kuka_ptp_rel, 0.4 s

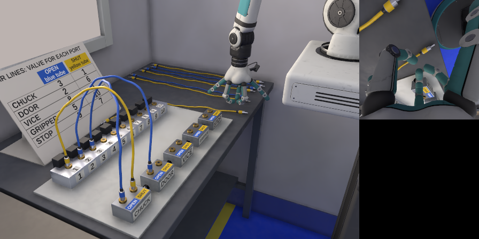R joints 30 42 125 0 14 -131, 400 -199 910, 0 0 -100, -18 98 0, 21, tips 0 -18 133, 113 -36 129, 11 15 133, -11 15 133, -113 -37 129. Torso joints 840. Base. Camera 54 900 1442, 42 -77 -47, -88 -47 -1

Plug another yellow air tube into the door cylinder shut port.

PTP_REL {A1 -0.40, A2 6.06, A3 -2.42, A4 -0.14, A5 -3.57, A6 -0.98}
GRIP(21.2)
